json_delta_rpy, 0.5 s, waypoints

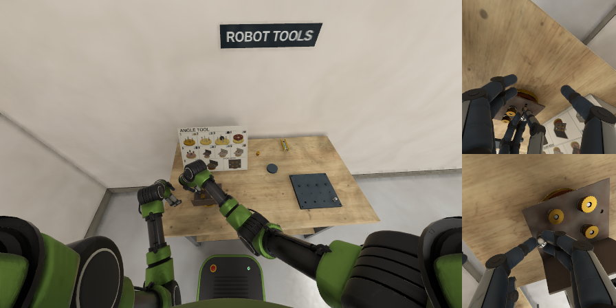R 478 202 91, -1 -10 -100, -15 -98 10, 6, tips 0 -11 145, 12 13 146, -12 13 146. L 447 302 95, 13 -22 -97, 86 50 0, 69, tips 0 44 145, 12 -42 146, -12 -42 147. Base. Head 0 52. Camera 109 2 887, 62 0 -79, 0 -100 0

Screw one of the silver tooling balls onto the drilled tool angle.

{"right": {"position": {"x": 0.4, "y": 0.0, "z": -3.9}, "grip": 0.00, "thumb": {"thumb_x": 0.0, "thumb_y": 12.5, "thumb_z": -5.4}, "index": {"index_x": 0.0, "index_y": -12.6, "index_z": -4.9}, "middle": {"middle_x": 0.0, "middle_y": -12.2, "middle_z": -5.3}}, "left": {"position": {"x": 0.0, "y": 0.1, "z": 0.0}, "thumb": {"thumb_x": 0.0, "thumb_y": -1.0, "thumb_z": 0.0}, "index": {"index_x": 0.0, "index_y": -0.4, "index_z": 0.0}, "middle": {"middle_x": 0.0, "middle_y": -0.4, "middle_z": 0.0}}, "base": {"forward": 0.2, "left": -0.1, "turn_left": 0.0}, "head": {"pan": -0.1, "tilt": 0.0}}
